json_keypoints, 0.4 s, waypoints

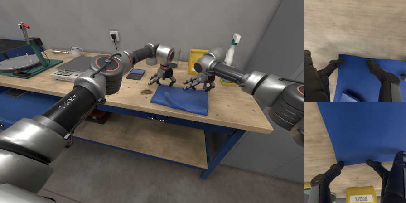R 809 -118 174, 31 0 -95, 0 100 0, 55, tips 0 -37 145, 23 99 132, 0 35 147, -23 103 129. L 812 109 173, 31 0 -95, 1 -100 0, 54, tips 0 37 145, 23 -102 129, 0 -35 147, -23 -101 131. Base. Camera 132 21 601, 74 19 -65, 25 -97 0
{"right": {"points": [772.7, -117.2, 288.4, 809.3, -154.8, 174.2, 809.6, -80.3, 174.1], "thumb": [0.0, -36.9, 145.0], "index": [23.0, 99.3, 132.1], "middle": [0.0, 35.3, 146.5], "ring": [-23.0, 102.7, 129.2]}, "left": {"points": [774.9, 108.7, 287.6, 811.9, 71.5, 173.4, 811.2, 145.9, 173.2], "thumb": [0.0, 37.0, 145.2], "index": [23.0, -102.3, 129.3], "middle": [0.0, -35.0, 146.8], "ring": [-23.0, -100.6, 131.0]}, "base": [0.0, 0.0, 0.000]}

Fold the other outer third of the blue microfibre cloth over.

{"right": {"points": [771.2, -119.6, 282.7, 807.8, -157.1, 168.5, 808.1, -82.7, 168.4], "thumb": [0.0, -36.8, 144.9], "index": [23.0, 102.3, 129.3], "middle": [0.0, 35.4, 146.5], "ring": [-23.0, 102.5, 129.4]}, "left": {"points": [772.5, 106.3, 282.5, 810.0, 69.0, 168.5, 809.4, 143.7, 168.3], "thumb": [0.0, 37.0, 145.4], "index": [23.0, -102.5, 129.4], "middle": [0.0, -35.3, 146.9], "ring": [-23.0, -103.6, 128.1]}, "base": [0.0, 0.2, 0.000]}
